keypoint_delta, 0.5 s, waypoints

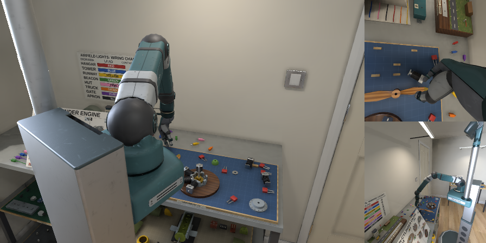R -70 692 1089, 30 80 -52, -40 60 69, 20, tips 15 23 124, 15 71 126, 6 44 74. Base. Camera 794, 0 47 89, 100 1 0

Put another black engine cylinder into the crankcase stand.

R476527504530496515516502514t500500500i500499499m500499499 B500500500
